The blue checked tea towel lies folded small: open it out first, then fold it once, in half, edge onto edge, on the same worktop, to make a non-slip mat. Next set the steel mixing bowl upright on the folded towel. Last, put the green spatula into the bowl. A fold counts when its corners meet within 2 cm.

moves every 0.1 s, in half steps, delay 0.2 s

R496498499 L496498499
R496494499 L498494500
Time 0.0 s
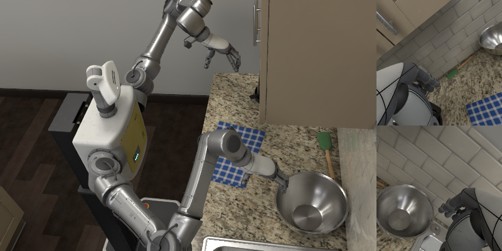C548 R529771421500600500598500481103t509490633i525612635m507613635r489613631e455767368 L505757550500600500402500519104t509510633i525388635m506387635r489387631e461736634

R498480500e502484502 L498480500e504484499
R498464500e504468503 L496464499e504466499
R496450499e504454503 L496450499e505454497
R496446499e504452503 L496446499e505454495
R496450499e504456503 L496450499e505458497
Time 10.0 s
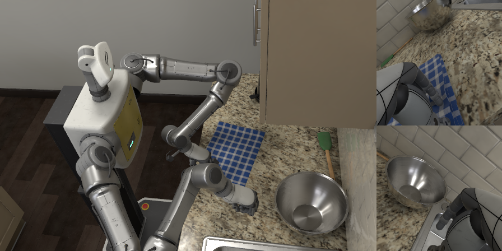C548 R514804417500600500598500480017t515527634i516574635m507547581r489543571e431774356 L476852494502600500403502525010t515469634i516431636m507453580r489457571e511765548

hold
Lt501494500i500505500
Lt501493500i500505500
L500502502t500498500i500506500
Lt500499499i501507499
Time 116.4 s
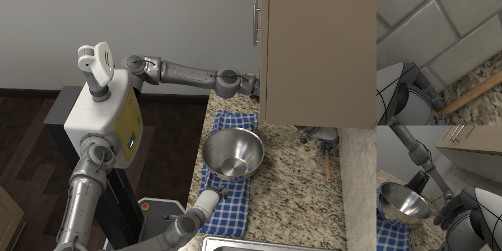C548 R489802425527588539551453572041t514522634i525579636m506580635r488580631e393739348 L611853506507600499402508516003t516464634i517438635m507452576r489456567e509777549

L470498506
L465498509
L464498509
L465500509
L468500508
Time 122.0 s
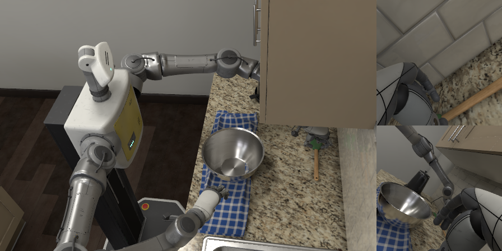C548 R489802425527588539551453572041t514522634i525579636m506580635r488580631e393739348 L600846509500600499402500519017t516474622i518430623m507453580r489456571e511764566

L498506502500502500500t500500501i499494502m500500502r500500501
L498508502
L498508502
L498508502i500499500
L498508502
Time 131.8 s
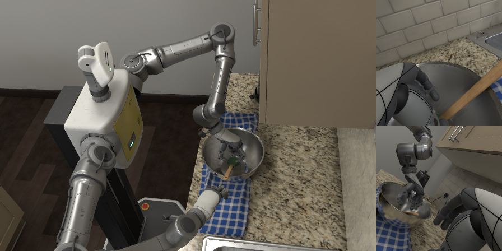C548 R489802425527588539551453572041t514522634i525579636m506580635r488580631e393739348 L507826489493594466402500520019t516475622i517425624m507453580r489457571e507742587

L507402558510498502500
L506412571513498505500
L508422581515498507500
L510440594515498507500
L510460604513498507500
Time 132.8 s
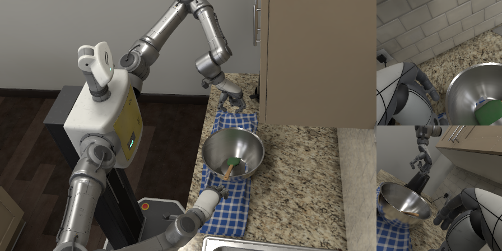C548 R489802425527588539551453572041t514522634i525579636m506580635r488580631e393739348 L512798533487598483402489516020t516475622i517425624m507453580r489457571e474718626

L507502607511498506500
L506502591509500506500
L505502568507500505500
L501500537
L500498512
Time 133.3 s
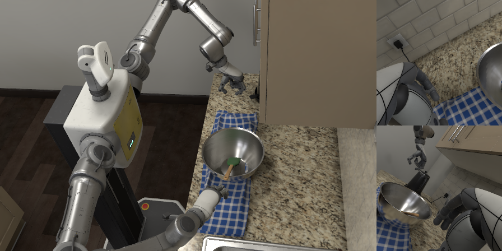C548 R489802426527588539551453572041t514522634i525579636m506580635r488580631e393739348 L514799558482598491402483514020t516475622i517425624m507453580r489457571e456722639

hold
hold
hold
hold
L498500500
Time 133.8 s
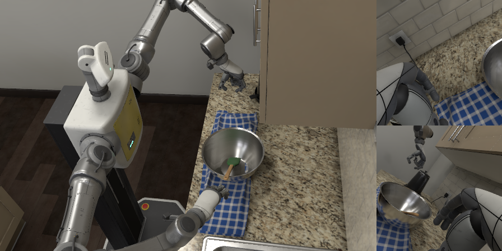C548 R489802425527588539551453572041t514522634i525579636m506580635r488580631e393739348 L514799560481598492402482514020t516475622i517425624m507453580r489457571e455722640

hold
hold
hold
L498498500
hold
hold
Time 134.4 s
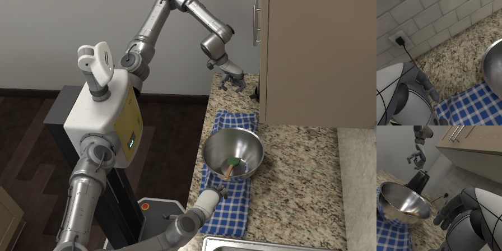C548 R489802425527588539551453572041t514522634i525579636m506580635r488580631e393739348 L514799559481598492402482514020t516475622i517425624m507453580r489457571e456722640

hold
hold
hold
hold
hold
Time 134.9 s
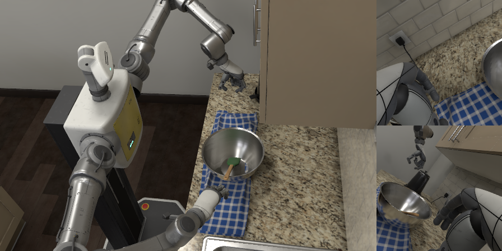C548 R489802425527588539551453572041t514522634i525579636m506580635r488580631e393739348 L514799559481598492402482514020t516475622i517425624m507453580r489457571e456722640

done
